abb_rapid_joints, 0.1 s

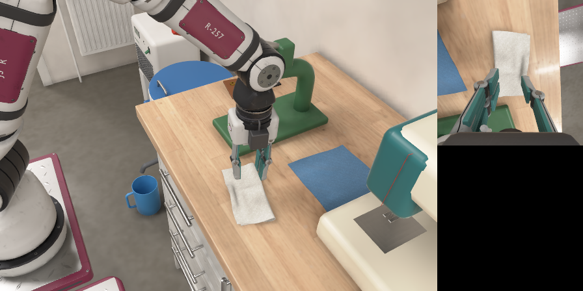R joints 28 24 20 114 -11 44 103, 708 -92 82, 0 1 -100, -97 25 0, 38. Torso joints 424. Camera 411 -546 668, 32 64 -69, 89 -45 -1
MoveAbsJ [28.1,24.4,20.0,113.8,-11.3,43.8,103.0], vmax, fine, tool0;
g_MoveTo 37.5;
Set_torso [424.4];

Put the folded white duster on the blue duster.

MoveAbsJ [27.3,27.3,20.0,107.1,-11.8,47.8,103.0], vmax, fine, tool0;
Set_torso [422.6];
